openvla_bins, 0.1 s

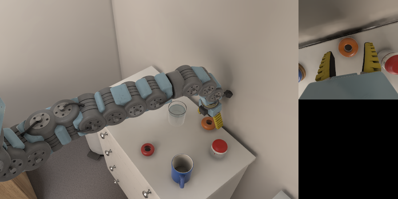R 266 85 1130, 19 56 80, 59 59 -55, 82. Base. Camera 948, -2 -67 -74

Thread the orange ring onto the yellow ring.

128 129 130 128 128 128 226 128 128 128
